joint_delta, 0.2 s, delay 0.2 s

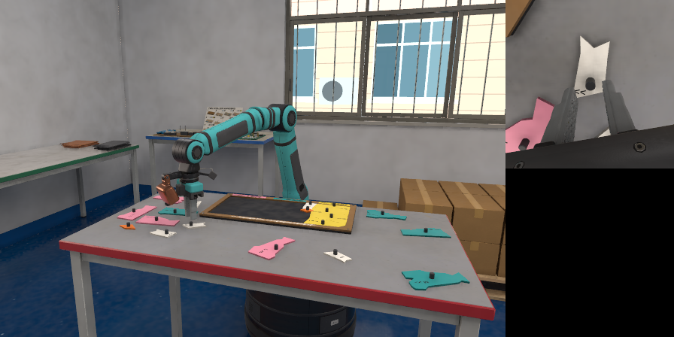R joints 20 13 90 0 77 15, 741 -253 45, 0 0 -100, 58 82 0, 28. Base. Camera 1852 340 477, -93 -31 -21, -31 95 0

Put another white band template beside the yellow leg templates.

R499504521500475501500 B500500500
